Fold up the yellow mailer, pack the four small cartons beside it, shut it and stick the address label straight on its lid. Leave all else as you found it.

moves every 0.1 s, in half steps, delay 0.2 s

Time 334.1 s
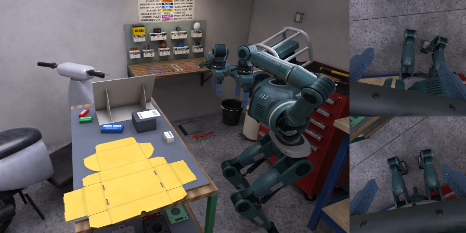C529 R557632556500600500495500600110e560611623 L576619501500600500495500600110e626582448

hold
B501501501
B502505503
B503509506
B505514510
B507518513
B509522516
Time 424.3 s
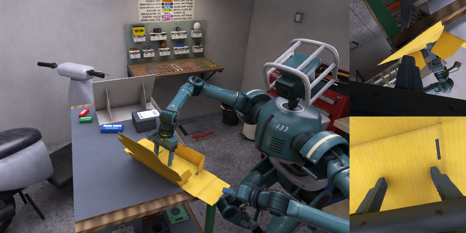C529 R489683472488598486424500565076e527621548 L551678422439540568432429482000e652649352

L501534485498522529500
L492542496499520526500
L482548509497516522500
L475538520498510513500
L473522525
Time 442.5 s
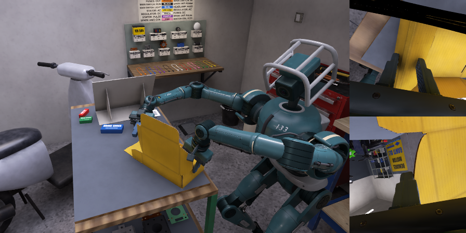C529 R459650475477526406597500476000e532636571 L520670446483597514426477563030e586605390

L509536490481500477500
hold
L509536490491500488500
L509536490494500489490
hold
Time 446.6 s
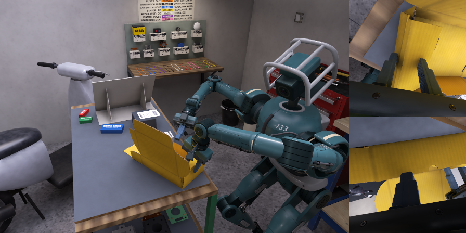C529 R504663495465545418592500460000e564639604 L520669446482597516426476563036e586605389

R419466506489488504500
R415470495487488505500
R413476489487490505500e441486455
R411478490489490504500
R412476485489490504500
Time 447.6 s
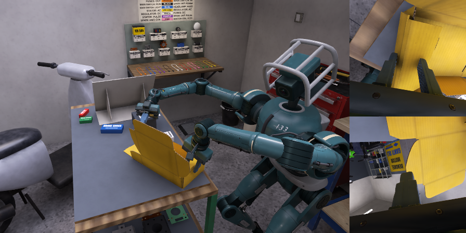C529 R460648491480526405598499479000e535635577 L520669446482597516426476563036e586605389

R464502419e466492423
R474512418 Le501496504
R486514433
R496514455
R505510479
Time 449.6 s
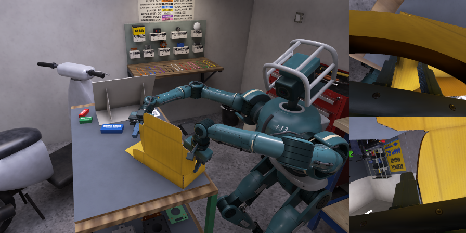C529 R459649473479526406598499478000e531635569 L520669446482597516426476563036e587605389

L504526499489500487500
L500526500492500490500
L500516500495500493500
hold
hold
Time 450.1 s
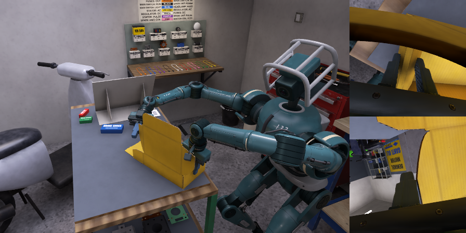C529 R458649472479526406598499478000e531635569 L521673445491599508424488564026e583606394

L504512499497500497490
L507516495493500492490
L505518496491500488490
L503516497491500488500
L502512499
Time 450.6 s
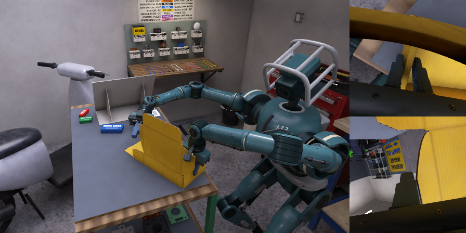C529 R459649472479526406598500478000e531635569 L522675444496600503424495565013e581606396

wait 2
R500500500
L500504500500500500494
L502504499497500499494
L502506499497500497494
L500506500
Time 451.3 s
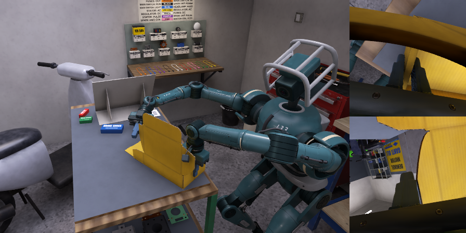C529 R459649472479526406598499478000e531635569 L522676444499600501424499565010e580607397

L500508500
L500512500
L500514500
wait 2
R490498502 L502508499503500501500
R481494505 L502502499504500505500
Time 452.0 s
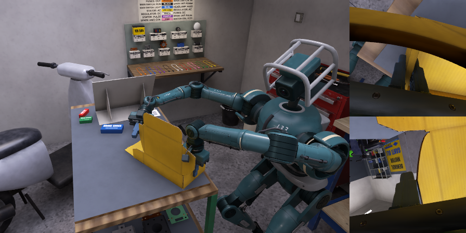C529 R459649472479526406598500478000e531635569 L523676444500600500424500565008e580607398

R472492512 L503498497508500510500
R469490520 L503496497511502513500
R480494526504494501500 L502494493511504513500
R494500536508490499500 L498496490510508511500
R500502540508488499500 L493498488507516508500
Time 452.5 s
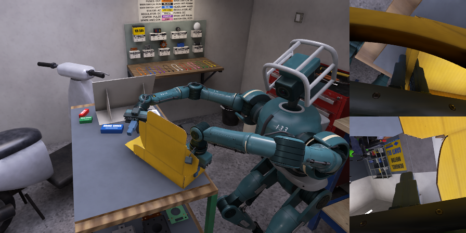C529 R452647476481527406598500480000e529635565 L523675443491599508425488566008e584607391

R502504542508488499500 L488498485504522505500
R502504542508490497500 L484498485503526501500
R501504544508490497540 L483500483502528499500
R502504542510488498540 L481500483500530500500e494512500
R504504539510486498540 L480500486501528502500
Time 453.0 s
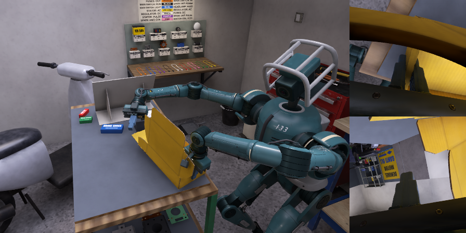C529 R453648488491534406600499490000e529634564 L520675439490599514442483579008e585611386

R506508534510486498540 L481500488501528502500
R510516526510486498540 L479500489500528500500
R517520524510486498540 L480500490500528500500
R523524523509484497540 L480500492501526502500
R527526522510486498538 L483502493501522502500
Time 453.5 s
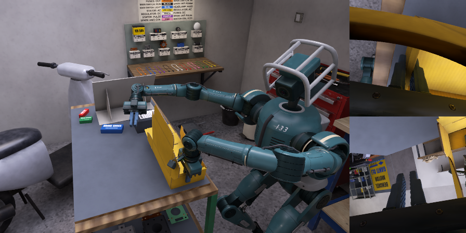C529 R455651497504543410600498504019e527633559 L514675435494599516466483592008e582615388

R530528517510486498500 L486502497500518500500
R531528516510488498500 L491504499500512500500
R530532513510488498500 L493506498501506502500
R524524508506490498500 L497508499
R518516502504494499500e501494508 L497512499500500500500
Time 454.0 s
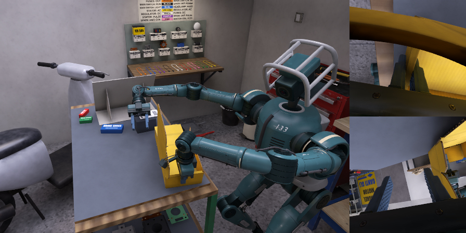C529 R463659502516551416599496516057e528634563 L511676434496598517480483596008e579618390

R509508501 L497514499
hold
hold
hold
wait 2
R497502499
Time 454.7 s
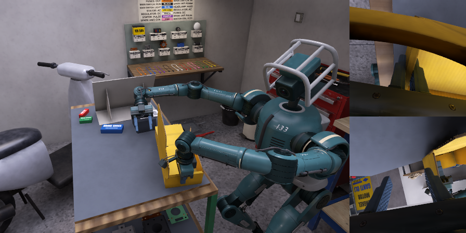C529 R466661503518553417598495518057e529633565 L511676434496598517481482596008e579618390

R496504499
hold
R497502499
hold
R499500496
R502502489
R506504476501498502500
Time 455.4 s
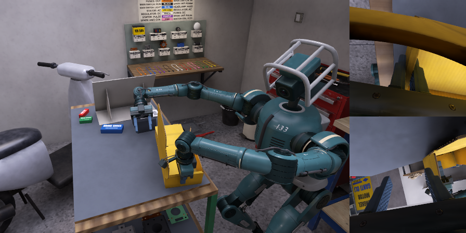C529 R466661502518553417598495518057e529633564 L511676434496598517481482596008e579618390

R516506469499498504500
R526506465499500504500
R537504478499500503500
R545504488
R545504490500500500500
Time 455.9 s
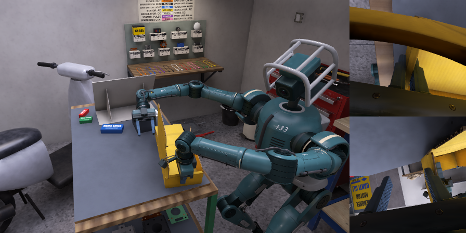C529 R472663495517553417598498519057e531633570 L511676434496598517481482596008e579618390

R545506484
R540508475
R535508466
R525508457
R516508451
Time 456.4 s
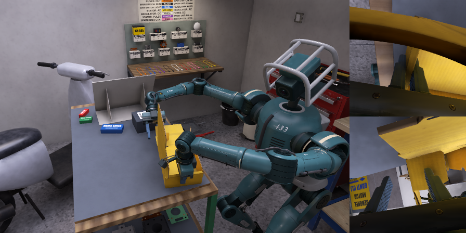C529 R483664490517553417598498519056e536633578 L511676434496598517481482597008e579618390

R509510450e488494479
R506510451
R505508460
R503506473500500500497
R502504487
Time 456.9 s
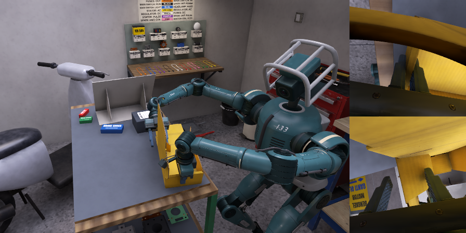C529 R487666477518553417598498519057e533632573 L511676434496598517481482596008e579618390

R502502495500500500497
R500500500500500500497
R498500501
R498502501500500500497
hold
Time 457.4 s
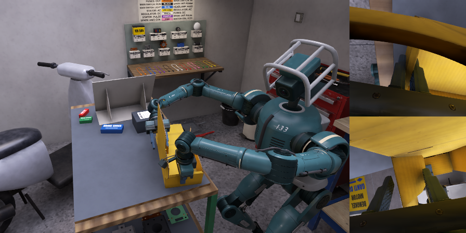C529 R487666475518553417598498520051e533632572 L511676434496598517481482596008e579618390

R500502500500500500497
hold
R497502499500500500497
hold
R497502499500502500497
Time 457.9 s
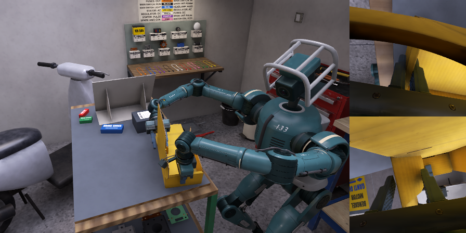C529 R488666476518553417598499520042e533633572 L511676434496598517481482596008e579618390

hold
R500500500500500500497
hold
R498500501499500498497
R497502499
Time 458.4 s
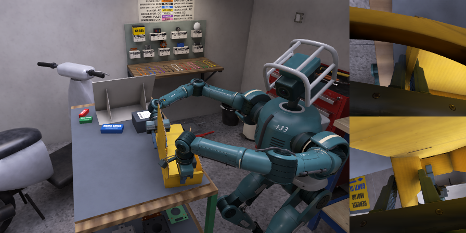C529 R488666475517553417598499519036e533632572 L511676434496598517481482596008e579618390

R497502499500500500497
hold
R498502501500500500497
hold
R497502499502500499497
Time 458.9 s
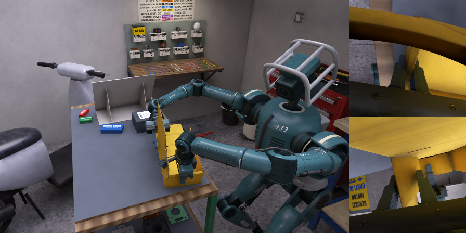C529 R488666476517553417598498519027e533633572 L511676434496598517480482596008e579618390

hold
R499502498500500500497
hold
hold
hold
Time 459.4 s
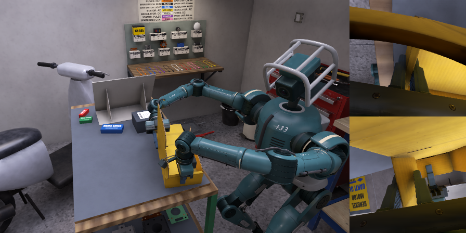C529 R487666476517553417598498519022e533633572 L511676434496598517481482596008e579618390

R500500500500500500497
hold
R499500498500500500497
hold
hold
hold
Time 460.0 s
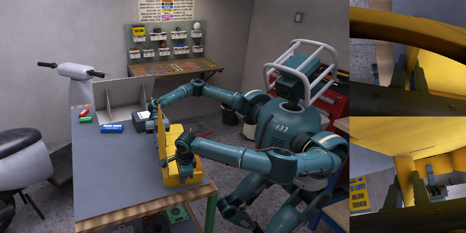C529 R487666476517553417598499519017e533632572 L511676434496598517481482597008e579618390

R499502503499500498540
R497500510
R492496526500500500500
R488494543
R486490562
R489488576
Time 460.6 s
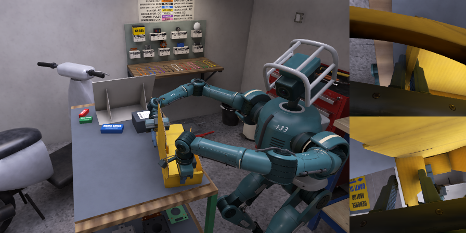C529 R486665481517553417598498519045e534633575 L511676434496598517481482597008e579618390

R501486580e530494542
R517486577
R541490566
R560494555
R571496544501498502500
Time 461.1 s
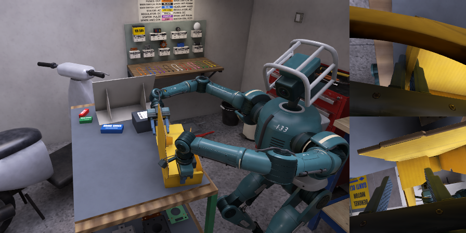C529 R490662502517553417598498519057e544633588 L511676434496598517481482597008e579618390

R574500539499498504500
R576502534498498507500
R579502531498498507500
R582500526500498506500
R582500521499498504500
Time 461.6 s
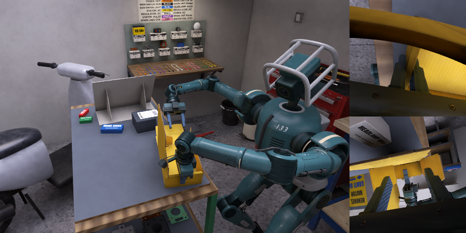C529 R511661513515553416598504520057e563639603 L511676434496598517481482597008e579618390

R583502519499498503500
R581506511
R563510481500498500500
R541514455
R513512453
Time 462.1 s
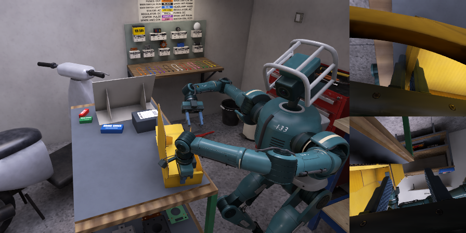C529 R532662515514553416598507520057e580645610 L511676434496598517481482597008e579618390

R493506462
R488502479
R494502494
hold
hold
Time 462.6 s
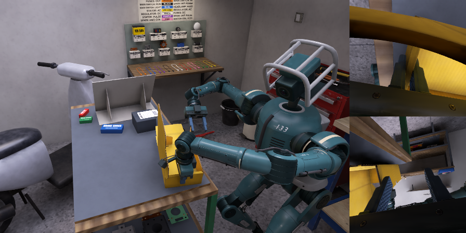C529 R533664507514553416598507521057e575643609 L511676434496598517481482597008e579618390

hold
hold
R500500500
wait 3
R486500497
R472498493
R460498489
R452498485
